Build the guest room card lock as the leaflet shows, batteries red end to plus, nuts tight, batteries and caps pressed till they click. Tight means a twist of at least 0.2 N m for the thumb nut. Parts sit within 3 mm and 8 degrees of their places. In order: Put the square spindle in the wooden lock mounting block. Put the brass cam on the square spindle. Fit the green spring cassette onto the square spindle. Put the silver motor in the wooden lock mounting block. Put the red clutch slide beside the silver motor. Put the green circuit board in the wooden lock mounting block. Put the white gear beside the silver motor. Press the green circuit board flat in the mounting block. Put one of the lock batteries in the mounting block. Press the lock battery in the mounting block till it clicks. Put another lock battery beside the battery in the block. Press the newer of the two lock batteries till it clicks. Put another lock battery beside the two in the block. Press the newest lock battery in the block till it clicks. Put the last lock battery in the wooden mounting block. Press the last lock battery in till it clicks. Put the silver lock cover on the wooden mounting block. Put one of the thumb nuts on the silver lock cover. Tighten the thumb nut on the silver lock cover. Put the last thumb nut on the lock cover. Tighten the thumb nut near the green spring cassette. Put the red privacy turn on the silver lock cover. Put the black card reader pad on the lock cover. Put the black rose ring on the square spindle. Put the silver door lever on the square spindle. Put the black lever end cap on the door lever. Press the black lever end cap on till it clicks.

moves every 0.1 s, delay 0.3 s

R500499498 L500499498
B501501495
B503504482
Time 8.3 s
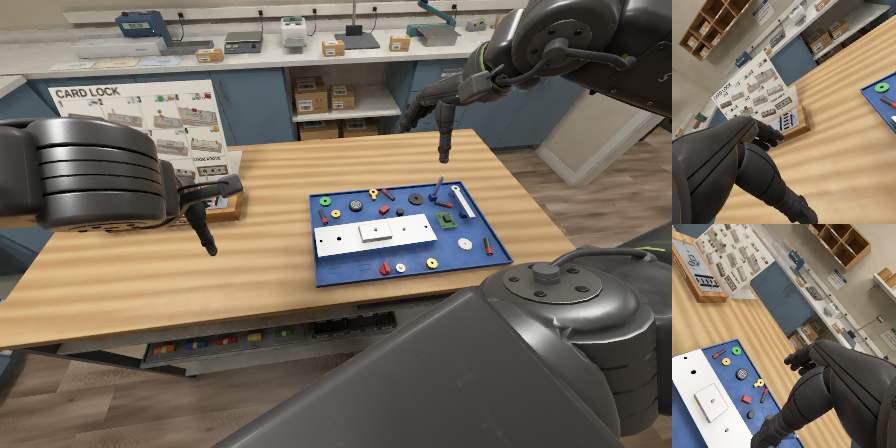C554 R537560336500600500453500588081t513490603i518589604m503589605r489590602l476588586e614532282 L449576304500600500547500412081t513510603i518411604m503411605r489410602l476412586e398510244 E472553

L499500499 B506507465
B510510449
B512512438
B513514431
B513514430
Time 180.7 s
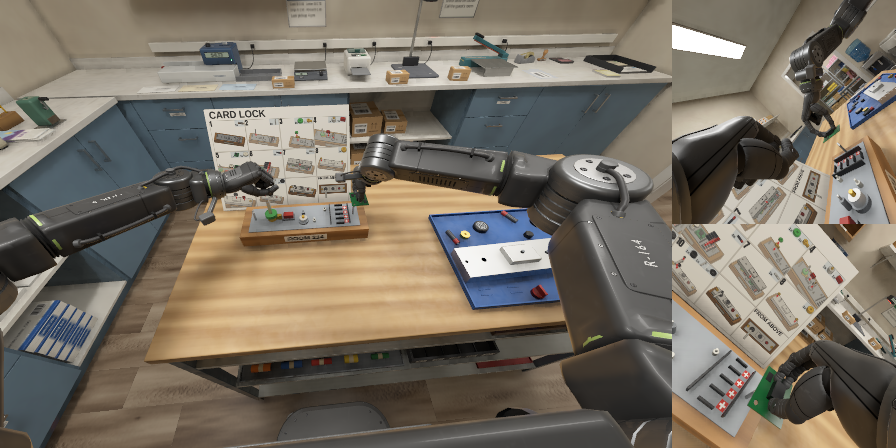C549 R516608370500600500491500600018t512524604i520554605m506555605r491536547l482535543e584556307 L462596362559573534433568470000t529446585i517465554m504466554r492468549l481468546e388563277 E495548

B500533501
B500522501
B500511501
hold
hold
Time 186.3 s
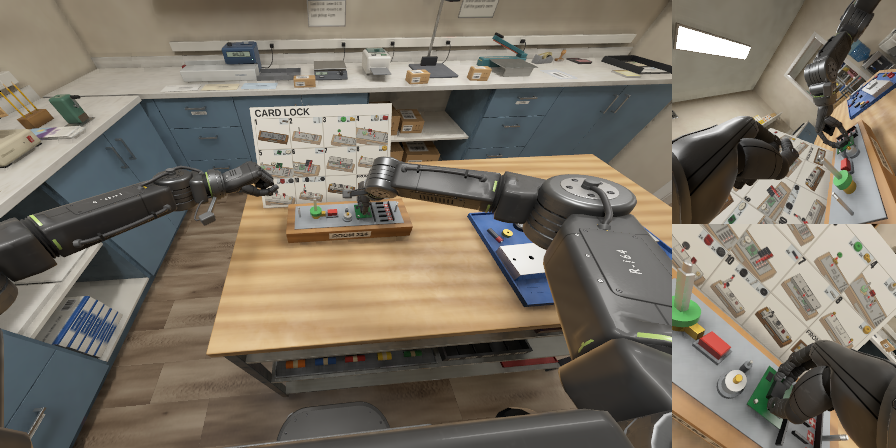C549 R520621371499600499493501600018t513524604i520554605m506555605r491536547l482535543e585563306 L462596362559573534433568470000t529446585i517465554m504466554r492468549l481468546e388563277 E495548

hold
hold
R501501498
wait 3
Rt501505499i499497499m500498499
Rt500499500i500499500m500499500
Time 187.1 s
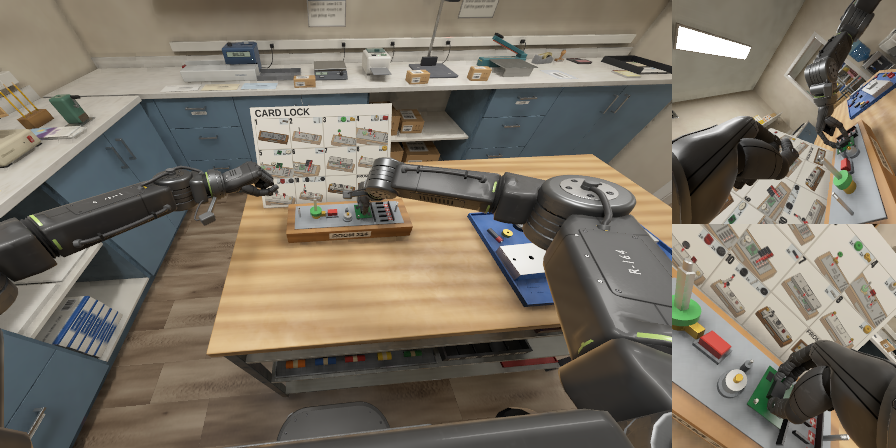C549 R520622371499600499493501600018t513524604i520554605m506555605r491536547l482535543e585563306 L462596362559573534433568470000t529446585i517465554m504466554r492468549l481468546e388563277 E495548

Ri500501500m500501500
Rt500498500i500502500m500502500
Rt500498500i500503500m500503500
Rt500497500i500503500m500503500
Rt500496500i500504500m500504500
Rt500496500i500504500m500504500
Rt500496500
Ri501503500m500503501
hold
Rt500498500
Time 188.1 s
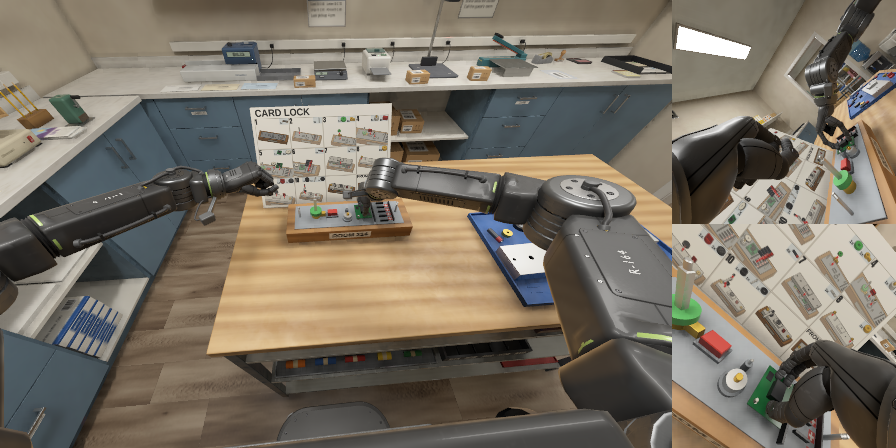C549 R520622371499600499493501600027t513520604i520559605m506559605r491536547l482535543e585563306 L462596362559573534433568470000t529446585i517465554m504466554r492468549l481468546e388563277 E495548

Rt500502500i499500500m500501500r500498509l500498507
Rt501507499i499497500m500498500r500498508
Rt501512498i499495499m499496499r500500503l500499503
Rr500500498l500500498
R500499499t500505499i499497500l501500498
R500491499t500501500i500499501r500500498l501501498
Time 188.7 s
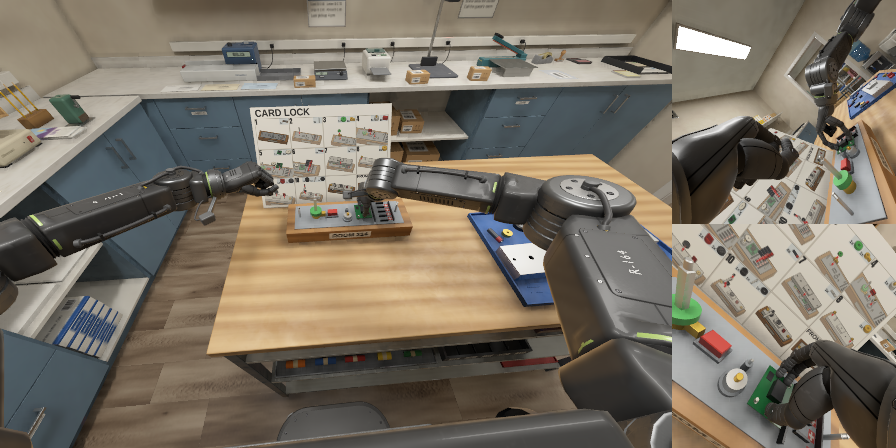C549 R520622371499600499493501600029t513519604i520561605m506560605r492534553l482533548e585563306 L462596362559573534433568470000t529446585i517465554m504466554r492468549l481468546e388563277 E495548

R500483499t500500501i500500501m500500501r500501498e500490501
R500475499t500499500r500501499l500501499e501485501
R502473498l500500501
R512476496m501499500r500500502
R523480494t500497501i500501500m501501500l500499502
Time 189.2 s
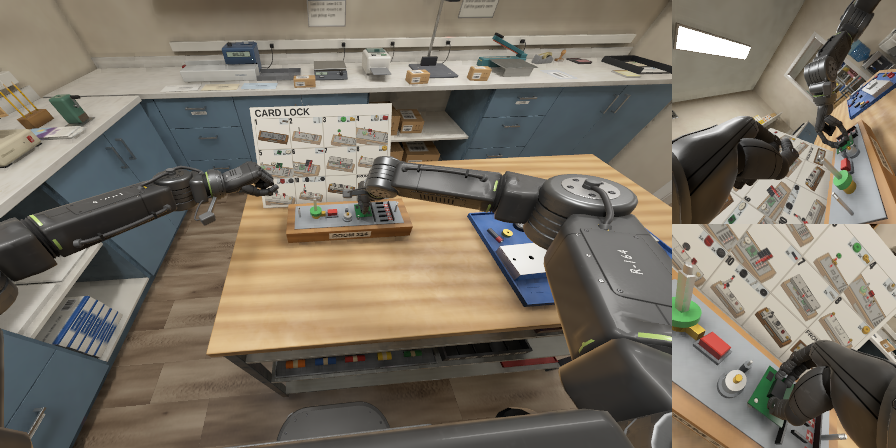C549 R520620371499600499493501600021t513524604i520558605m505558604r492534550l483534545e586562306 L462596362559573534433568470000t529446585i517465554m504466554r492468549l481468546e388563277 E495548

R531483492t500496501m500502500r500499502l500499502
R534484491r500499502
R531484492t500497500i500502500m500502500r500499503l500499502
R527486493r500500502
R521489495i500501500r500500502
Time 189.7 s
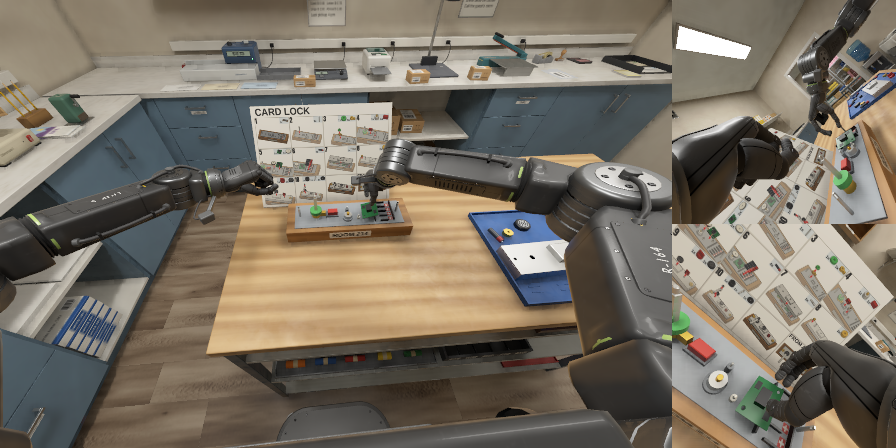C549 R526610369499600499493501600024t513522604i520558605m505559605r492534552l482533547e591557303 L462596362559573534433568470000t529446585i517465554m504466554r492468549l481468546e388562277 E495548

R517493497l500500501
R511495498
R508497498
hold
hold
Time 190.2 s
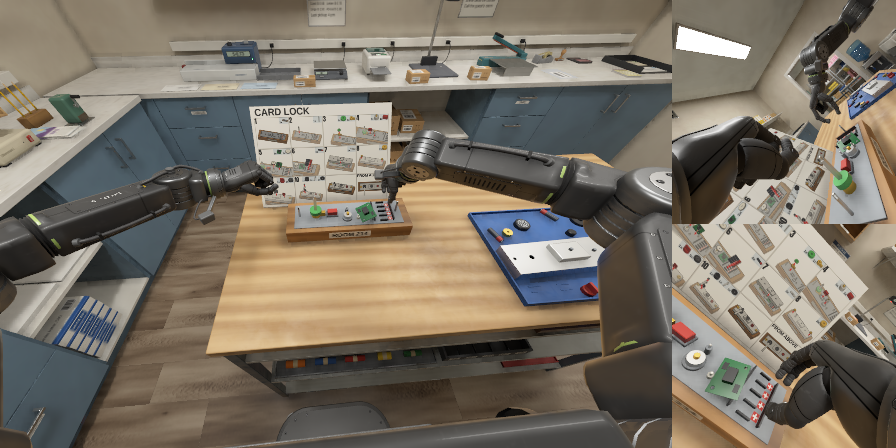C549 R536605367499600499493501600029t513519604i520560605m505560605r492534555l482532549e599555298 L462596362559573534433568470000t529446585i517465554m504466554r492468549l481468546e388562277 E495548

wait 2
Rt500499500i500501500m500499500
Rt500493502i499509502m499493497
Rt500483502i497517502m499482483
Rt500479500i496524499m500478467
Rt500479498i496519497m500484467
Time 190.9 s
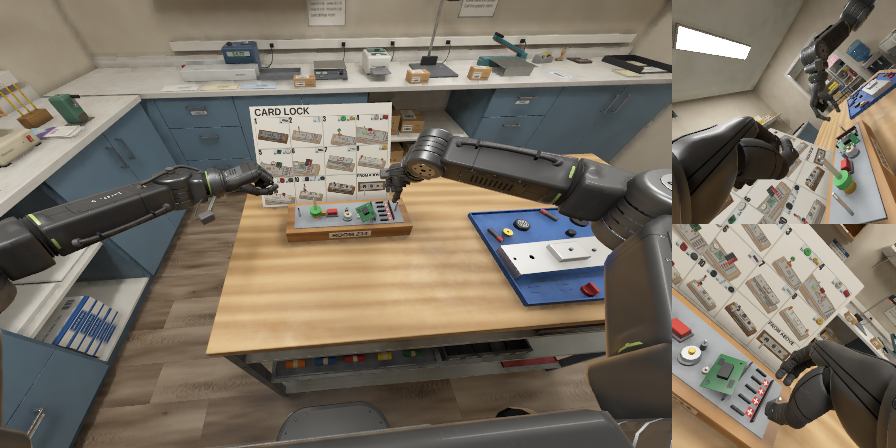C549 R538605367499600499493501600029t513519604i520560605m505560605r492534555l482532550e600555297 L462596362559573534433568470000t529446585i517465554m504466554r492468549l481468546e388562277 E495548

Rt500486497i495511497m501494479
Rt500492498m501500489
Ri498502499m500500494
hold
B500498500
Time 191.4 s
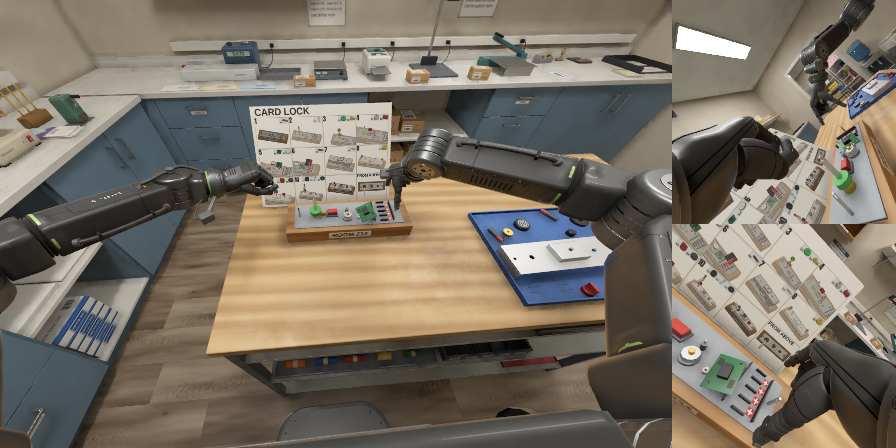C549 R538605367499600499493501600057t513493604i515587605m505536568r492534555l482532550e600555297 L462596362559573534433568470000t529446585i517465554m504466554r492468549l481468546e388562277 E495548

B500490500
B500479500
B500467499
B499457499
B499448499
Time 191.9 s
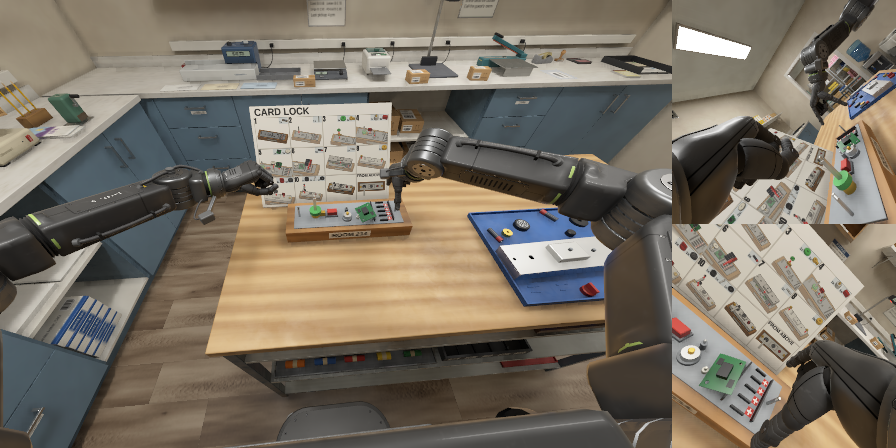C549 R538605367499600499493501600060t513490603i513588604m505536563r492534555l482532550e602555297 L462596362560573534433568470000t529446585i517465554m504466554r492468549l481468546e389562277 E495548

B499441499
B500436498
B500433498
B499433499
B499434499
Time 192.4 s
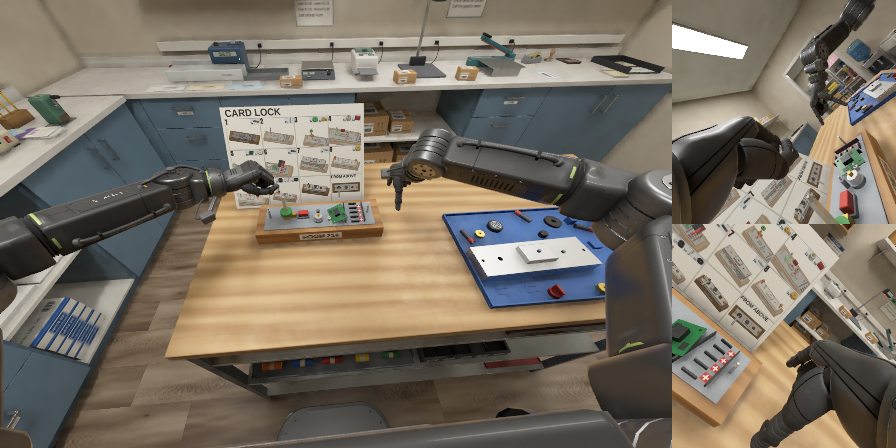C549 R538605367499600499493501600060t513490603i513588604m505536563r492534555l482532550e601555297 L462596362559573534433568470000t529446585i517465554m504466554r492468549l481468546e388562277 E495548

B499437499
B500441498
B500449499
B500458499
B499468499
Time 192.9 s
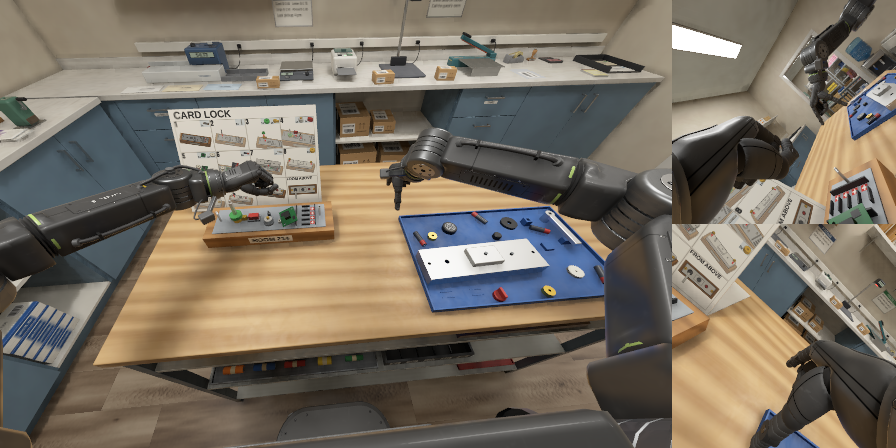C549 R538605367499600499493501600060t513490603i513588604m505536563r492534555l482532550e600555297 L462596362559573534433568470000t529446585i517465554m504466554r492468549l481468546e387562277 E495548

B500478499
hold
hold
hold
hold
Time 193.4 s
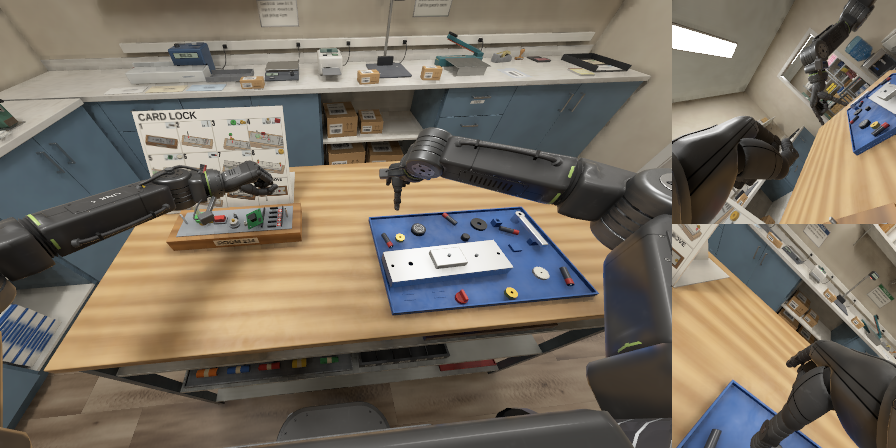C549 R537605367498600499493501600060t513490603i513588604m505536563r492534555l482532550e599554297 L461596362559573534433568470000t529446585i517465554m504466554r492468549l481468546e386562277 E495548

hold
hold
R520503490500499500500t500504501i500495501
R536506482500498500500t500508500i500490496
R552509475500497500500t500511496i500488492
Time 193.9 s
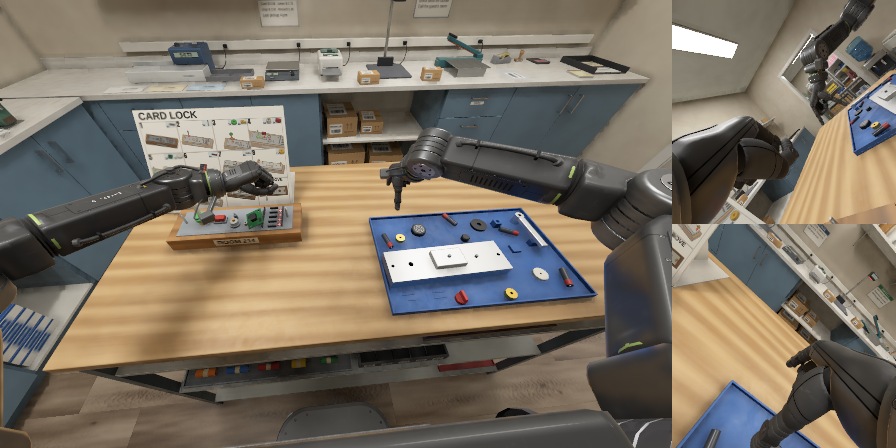C549 R538605367499600499493501600060t513490603i513588604m505536563r492534555l482532550e601555297 L462596362559573534433568470000t529446585i517465554m504466554r492468549l481468546e389562277 E495548

R558511472500497500500t500513489i500490488
R559513472500497500500t500512488i500493490
R557514473500497500500t500504499i500498500m500500499r500500499
R556512474500497500500t500500498i500500498m500501500r500501500
R555510474500497500500t500501497i500501499r500501500
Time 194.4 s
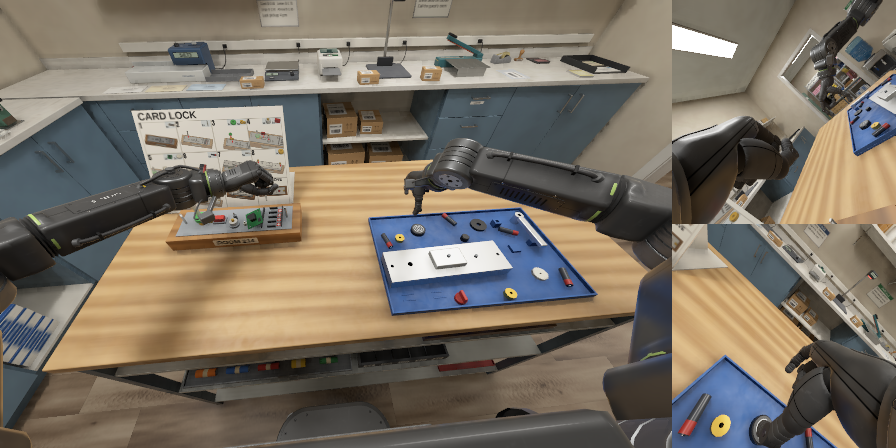C549 R549607362499600499490501600042t513500602i513574600m505536563r492534555l482532550e611556286 L462596362559573534433568470000t529446585i517465554m504466554r492468549l481468546e388562277 E495548

R556509474500496500500t500503497i500497498m500500499
R557510474t500500499i500499498m501500500r500499500
R558511474500497499500t500500499i500500499r500499500
R557513473500497499500t500503499i500498500m500500499r500500499
R556513472500497499500t500501498i500500499m499500500r500500501
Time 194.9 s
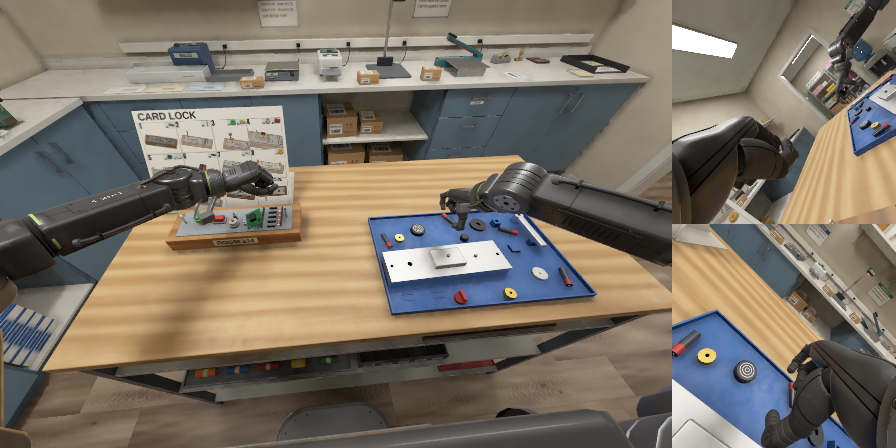C549 R574612350499600500485500599032t513509593i513570593m505537562r492534555l482532550e623557267 L462596362559573534433568470000t529446585i517465554m504466554r492468549l481468546e388562277 E495548

R556512471500497500500t500501500i500498500r500501500
R557512470500497500500t500503500i501496499m500500499r500500498l500501498
R560512470500497500500t500499499i500501499m500500501r499500500l500501500e503498466
R561512471500497499500t500499499r500500501l500500501e502500470 Le501502500
R560511473500496499500m500500501l500500501e501502475
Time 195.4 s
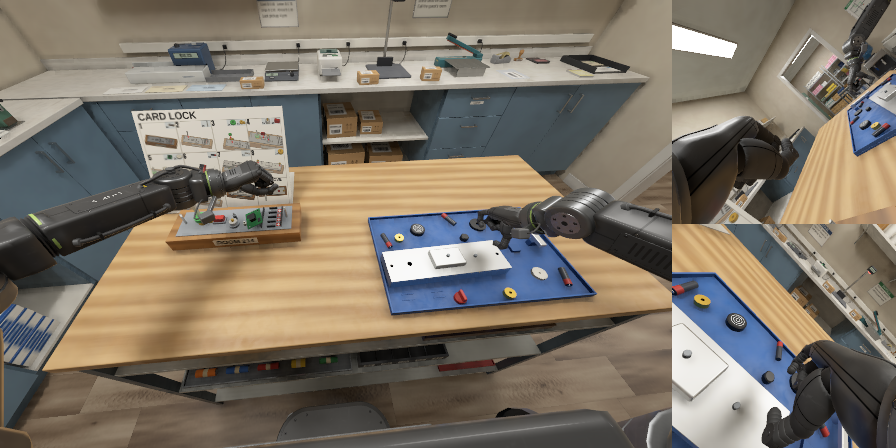C549 R597618340499600500481500598030t513510592i513568592m505537562r492534556l482532550e628556249 L462596362559573534433568470000t529446585i517465554m504466554r492468549l481468546e388562278 E495548

R558510474i500501500
R554511475500497500500
R538512482
R521513490500498499500
R506512497500499499500
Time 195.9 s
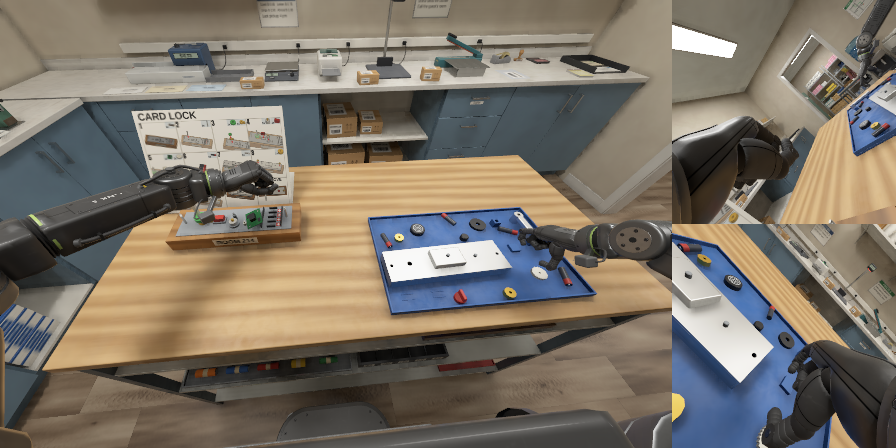C549 R619622330499600500477500597030t513510591i513569591m505537562r492534556l482533550e629556236 L462596362559573534433568470000t529446585i517465554m504466554r492468549l481468546e388563278 E495548

R500510500
R499508500
R499507499
hold
hold
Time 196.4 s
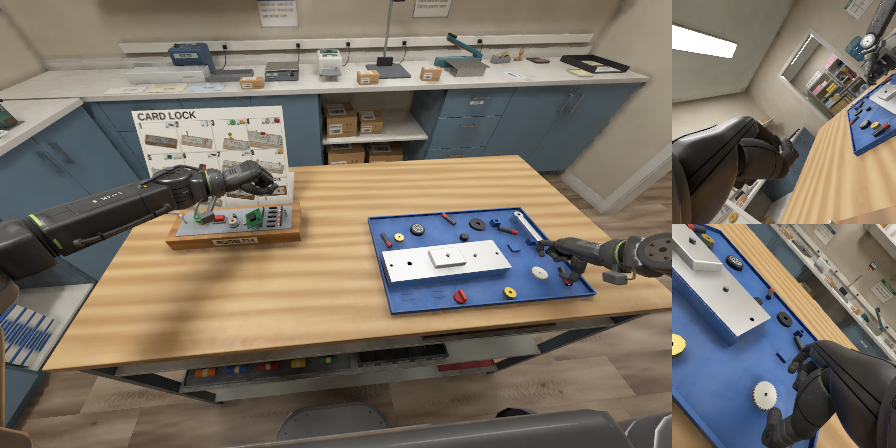C549 R631627325499600500474500597030t513510591i513569591m505537562r492534556l482533550e628556235 L462596362559573534433568470000t529446585i517465554m504466554r492468549l481468546e388563278 E495548

hold
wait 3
R498499499
hold
hold
hold
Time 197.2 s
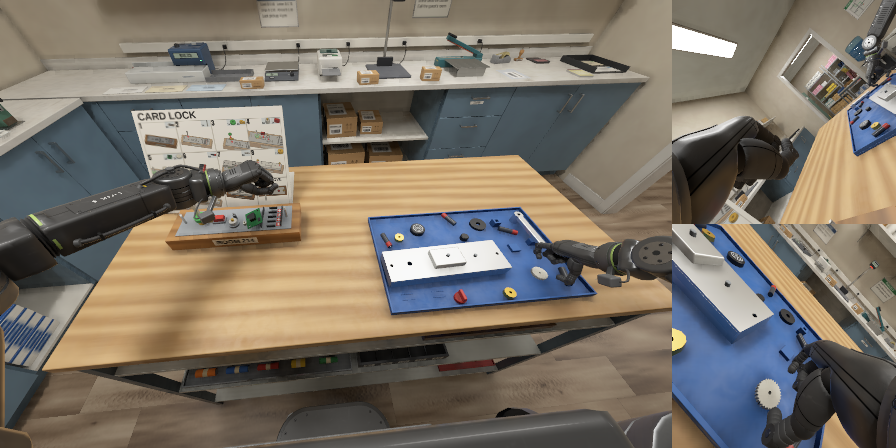C549 R631630325500600500474500597030t513510591i513569591m505537562r492534556l482533550e629556236 L462596362559573534433568470000t529446585i517465554m504466554r492468549l481468546e388563278 E495548

R498501500
R498504500
R498507500
R498508499
R497509499
R497508499
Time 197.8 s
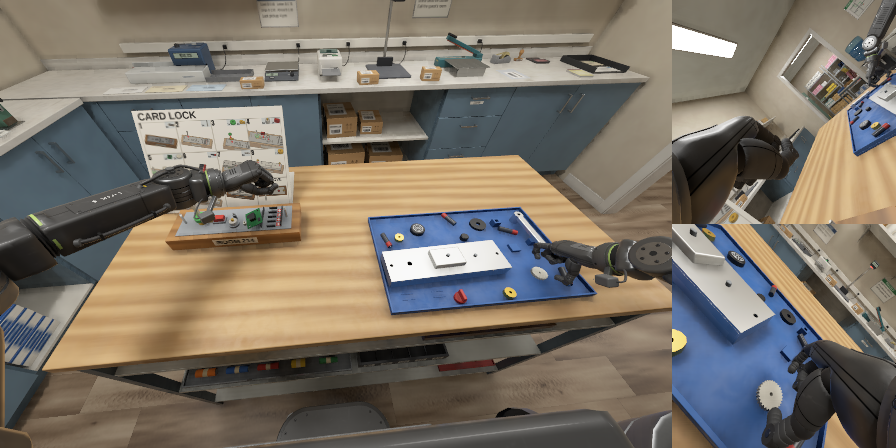C549 R631630325500600500474500597030t513510591i513569591m505537562r492534556l482533550e629556236 L462596362559573534433568470000t529446585i517465554m504466554r492468549l481468546e388563278 E495548

R497507499
R498506499
R499505500
R499504500
R499504500
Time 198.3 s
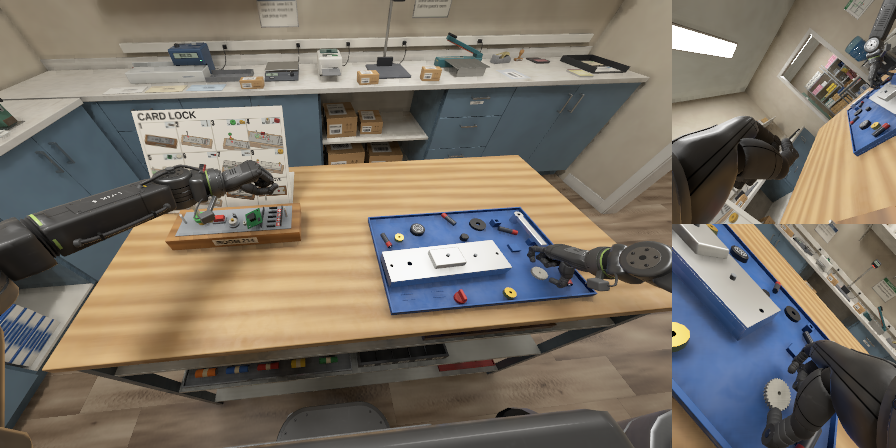C549 R630634325500600500474500597030t513510591i513569591m505537562r492534556l482533550e629557238 L462596362559573534433568470000t529446585i517465554m504466554r492468549l481468546e388563278 E495548

R499504499
hold
hold
hold
hold
